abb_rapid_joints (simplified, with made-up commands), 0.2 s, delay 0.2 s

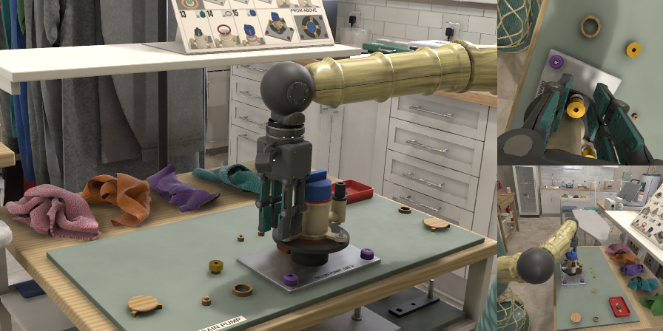R joints 128 46 68 116 -64 -85 -23, 621 -154 106, 0 0 -100, 100 -5 0, 32. Torso joints 405. Camera -42 660 533, 64 -71 -30, -73 -68 3
MoveAbsJ [128.2,45.9,68.1,116.1,-63.7,-85.3,-23.1], v10, fine, tool0;
g_MoveTo 31.5;
Set_torso [405.2];

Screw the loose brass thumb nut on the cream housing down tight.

MoveAbsJ [124.3,48.0,73.6,117.9,-65.6,-88.4,-64.0], v150, fine, tool0;
